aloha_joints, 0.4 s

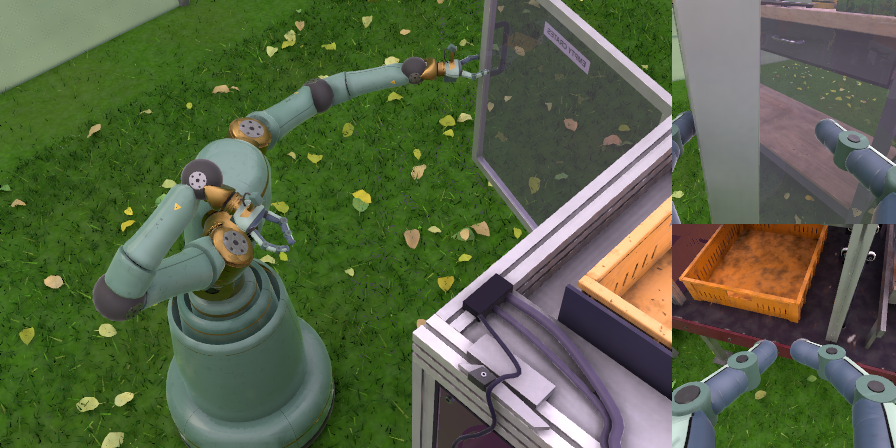R joints 67 130 15 120 110 -88 139, 258 -318 1072, 78 -38 -50, -43 -90 0, 5, tips 0 -8 96, 0 8 97. L joints 83 61 -50 66 -106 12 -92, 652 432 866, 100 2 1, 2 -100 0, 50, tips 0 19 95, 0 -42 96. Torso joints 102. Camera 448 -1107 1980, -9 67 -73, 100 5 -7
[1.446, 1.069, -0.873, 1.146, -1.852, 0.205, -1.609, 0.60, 0.000, 0.019, 0.095, 0.000, -0.042, 0.096, 1.174, 2.276, 0.255, 2.087, 1.918, -1.538, 2.419, 0.07, 0.000, -0.008, 0.096, 0.000, 0.008, 0.097, 0.102]

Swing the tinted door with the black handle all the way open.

[1.143, 1.413, -0.759, 1.652, -1.959, 0.109, -1.281, 0.66, 0.000, 0.036, 0.096, 0.000, -0.032, 0.097, 1.172, 2.276, 0.255, 2.088, 1.918, -1.535, 2.421, 0.07, 0.000, -0.008, 0.096, 0.000, 0.008, 0.097, 0.102]
